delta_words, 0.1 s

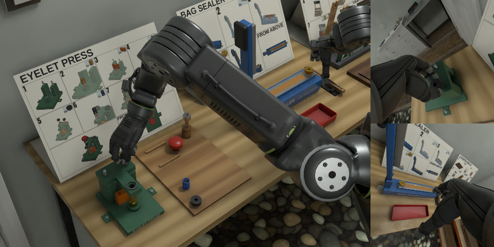R 339 660 909, 0 100 0, -5 0 100, 81, tips 13 -10 103, 18 89 104, 3 89 105, -11 90 102, -24 88 86. L -137 817 762, 0 100 -1, 61 0 79, 19, tips 13 -22 104, 21 -53 105, 5 -55 105, -8 -36 47, -18 -35 43. Base. Camera 939, 1 68 73, 100 -1 0

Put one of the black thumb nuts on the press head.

R right 0 L down 2 near 1 close 15t501484495i499507498m500509496r500501501l500500500 B500500500
